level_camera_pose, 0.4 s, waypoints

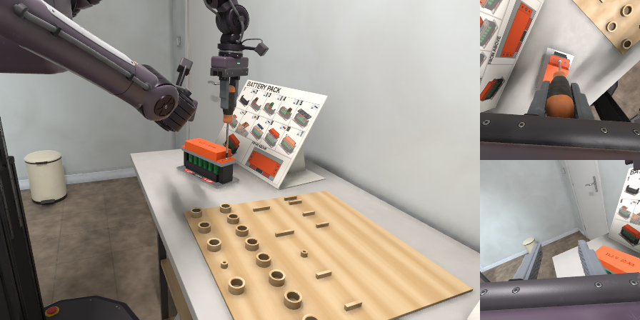R -172 137 795, -25 9 96, 94 26 22, 52. L -24 149 867, -1 100 0, -53 -1 -85, 29. Base. Camera 389, 2 34 94, 100 -5 0
R457534449475509596594526522052 L494537467499600500447499415029 B500500500

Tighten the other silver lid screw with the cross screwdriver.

L494537467499600499538499408000
